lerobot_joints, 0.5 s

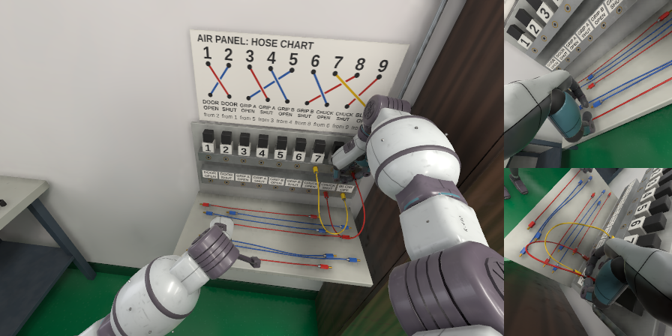R joints 96 12 -66 36 75 -84 -91, 961 -140 214, 37 -38 -85, -22 85 -48, 0, tips 26 45 134, 32 70 135, 9 55 79. L joints 29 12 -26 121 -23 -107 41, 600 159 53, 2 19 -98, -88 -47 -11, 3, tips 24 -42 133, 27 -75 136, 9 -55 92. Torso joints 537. Base. Camera 276 -102 708, 70 35 -63, 48 -88 4
{"right_j1.pos": 96.4, "right_j2.pos": 11.6, "right_j3.pos": -65.6, "right_j4.pos": 36.1, "right_j5.pos": 74.6, "right_j6.pos": -83.9, "right_j7.pos": -91.5, "right_grip.pos": 0, "right_thumb_x.pos": 26.3, "right_thumb_y.pos": 45.0, "right_thumb_z.pos": 133.9, "right_index_x.pos": 32.1, "right_index_y.pos": 70.3, "right_index_z.pos": 135.2, "right_middle_x.pos": 8.6, "right_middle_y.pos": 55.4, "right_middle_z.pos": 79.1, "left_j1.pos": 28.6, "left_j2.pos": 12.1, "left_j3.pos": -26.5, "left_j4.pos": 121.0, "left_j5.pos": -23.1, "left_j6.pos": -107.3, "left_j7.pos": 41.1, "left_grip.pos": 2, "left_thumb_x.pos": 24.3, "left_thumb_y.pos": -41.7, "left_thumb_z.pos": 133.4, "left_index_x.pos": 26.5, "left_index_y.pos": -74.8, "left_index_z.pos": 135.7, "left_middle_x.pos": 8.7, "left_middle_y.pos": -54.5, "left_middle_z.pos": 92.5, "t1.pos": 536.8, "forward.pos": 0.0, "left.pos": 0.0, "turn_left.pos": 0.0}

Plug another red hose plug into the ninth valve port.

{"right_j1.pos": 94.6, "right_j2.pos": 15.4, "right_j3.pos": -65.2, "right_j4.pos": 44.1, "right_j5.pos": 75.6, "right_j6.pos": -79.8, "right_j7.pos": -91.7, "right_grip.pos": 0, "right_thumb_x.pos": 26.6, "right_thumb_y.pos": 61.2, "right_thumb_z.pos": 125.5, "right_index_x.pos": 30.1, "right_index_y.pos": 54.7, "right_index_z.pos": 125.3, "right_middle_x.pos": 8.9, "right_middle_y.pos": 55.6, "right_middle_z.pos": 79.1, "left_j1.pos": 28.5, "left_j2.pos": 12.2, "left_j3.pos": -26.4, "left_j4.pos": 120.8, "left_j5.pos": -23.0, "left_j6.pos": -107.1, "left_j7.pos": 41.1, "left_grip.pos": 2, "left_thumb_x.pos": 24.4, "left_thumb_y.pos": -41.7, "left_thumb_z.pos": 133.5, "left_index_x.pos": 26.3, "left_index_y.pos": -74.6, "left_index_z.pos": 135.7, "left_middle_x.pos": 8.7, "left_middle_y.pos": -54.5, "left_middle_z.pos": 92.6, "t1.pos": 537.5, "forward.pos": 0.1, "left.pos": 0.1, "turn_left.pos": 0.0}
